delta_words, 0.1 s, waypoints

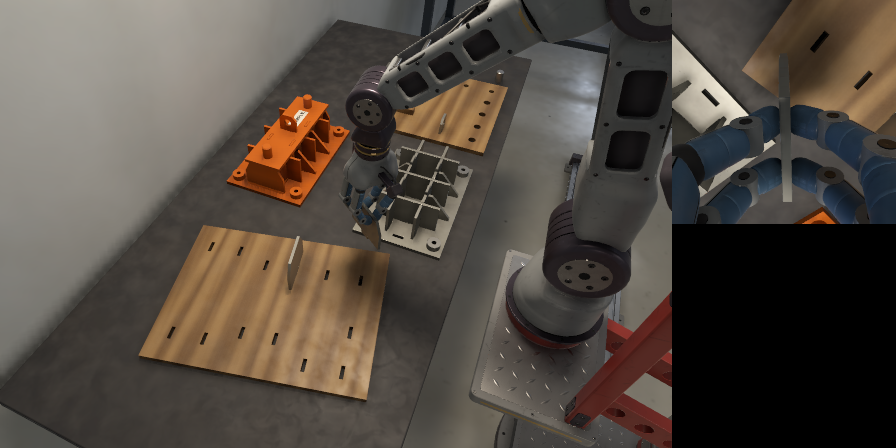R 57 690 637, -1 100 0, -88 0 -48, 0, tips 18 -7 146, 18 9 146, -18 9 146, -18 -6 146. Base. Camera 840, 0 75 66, 100 0 0

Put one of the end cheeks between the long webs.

R right 35 up 18 away 24 ccw 18t500521487i500468479m500469481r500531480 B500500500
